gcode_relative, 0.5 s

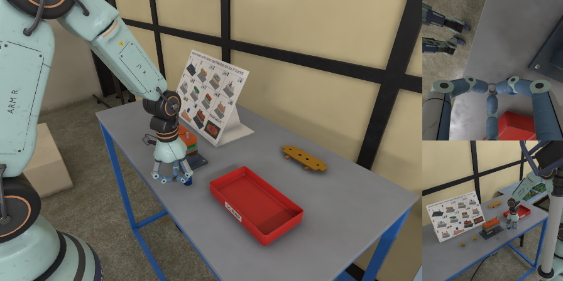R 355 120 38, 2 -2 -100, 100 2 2, 16, tips 0 -16 133, 13 7 132, -15 8 131. Base. Camera 185 -496 568, 37 76 -53, 89 -46 -4

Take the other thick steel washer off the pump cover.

G91 G1 X-4.6 Y-5.6 Z-33.3 A0.0 B0.0 C0.0 S1.1
M100 (thumb) 0.0 -5.0 2.5
M100 (index) 4.9 2.7 3.8
M100 (middle) -4.1 3.6 3.8
